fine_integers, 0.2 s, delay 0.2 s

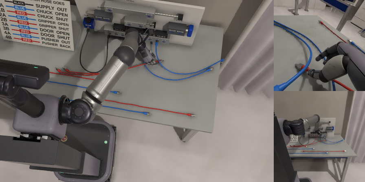R 461 -440 833, 17 -47 -87, -94 -34 0, 15, tips 12 20 104, 13 58 105, 5 37 62, -8 34 55. Base. Camera -178 -425 2281, 30 4 -95, 9 -100 -2
46094,-43952,83347,22741,-15960,6042,1497,1225,2016,10415,1291,5840,10528,527,3706,6206,-825,3388,5523,0,0,0

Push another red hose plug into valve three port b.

46623,-44912,81742,22749,-15955,6062,1524,1238,1992,10418,1283,5854,10526,523,3708,6198,-822,3309,5490,-1,1,-1
